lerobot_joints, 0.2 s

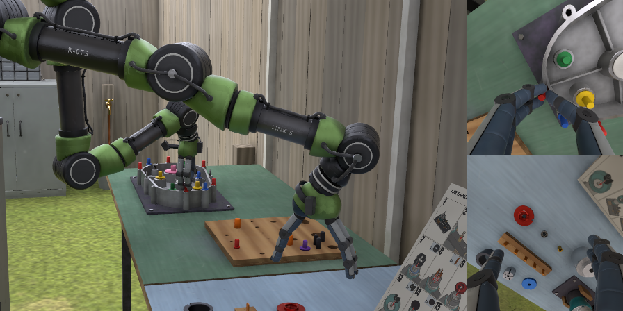R joints 3 72 3 11 -114 18, 706 -236 134, 0 -1 -100, 94 -34 0, 126, tips 0 -75 146, 12 74 147, -12 74 147. L joints 40 -5 123 -23 -90 -146, 340 486 83, -2 -6 -100, 17 98 -7, 0, tips 0 8 145, 12 -6 146, -12 -8 147. Torso joints 655. Base. Camera 668 -1392 567, -10 97 -20, 99 11 3
{"right_j1.pos": 3.2, "right_j2.pos": 72.4, "right_j3.pos": 3.4, "right_j4.pos": 11.3, "right_j5.pos": -114.1, "right_j6.pos": 17.8, "right_grip.pos": 100, "right_thumb_x.pos": 0.0, "right_thumb_y.pos": -74.9, "right_thumb_z.pos": 145.6, "right_index_x.pos": 11.5, "right_index_y.pos": 73.6, "right_index_z.pos": 146.7, "right_middle_x.pos": -11.5, "right_middle_y.pos": 73.6, "right_middle_z.pos": 146.7, "left_j1.pos": 39.9, "left_j2.pos": -4.7, "left_j3.pos": 123.4, "left_j4.pos": -22.8, "left_j5.pos": -89.7, "left_j6.pos": -145.7, "left_grip.pos": 0, "left_thumb_x.pos": 0.0, "left_thumb_y.pos": 7.8, "left_thumb_z.pos": 145.3, "left_index_x.pos": 11.5, "left_index_y.pos": -6.3, "left_index_z.pos": 145.7, "left_middle_x.pos": -11.5, "left_middle_y.pos": -8.2, "left_middle_z.pos": 146.5, "t1.pos": 654.7, "forward.pos": 0.0, "left.pos": 0.0, "turn_left.pos": 0.0}

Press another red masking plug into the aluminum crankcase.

{"right_j1.pos": 3.2, "right_j2.pos": 72.4, "right_j3.pos": 3.3, "right_j4.pos": 11.3, "right_j5.pos": -114.0, "right_j6.pos": 17.7, "right_grip.pos": 100, "right_thumb_x.pos": 0.0, "right_thumb_y.pos": -74.8, "right_thumb_z.pos": 145.6, "right_index_x.pos": 11.5, "right_index_y.pos": 73.6, "right_index_z.pos": 146.8, "right_middle_x.pos": -11.5, "right_middle_y.pos": 73.6, "right_middle_z.pos": 146.8, "left_j1.pos": 39.8, "left_j2.pos": -4.5, "left_j3.pos": 123.7, "left_j4.pos": -22.8, "left_j5.pos": -90.1, "left_j6.pos": -145.8, "left_grip.pos": 0, "left_thumb_x.pos": 0.0, "left_thumb_y.pos": 6.9, "left_thumb_z.pos": 143.9, "left_index_x.pos": 11.5, "left_index_y.pos": -7.8, "left_index_z.pos": 145.2, "left_middle_x.pos": -11.5, "left_middle_y.pos": -7.8, "left_middle_z.pos": 145.2, "t1.pos": 654.8, "forward.pos": 0.0, "left.pos": 0.0, "turn_left.pos": 0.0}
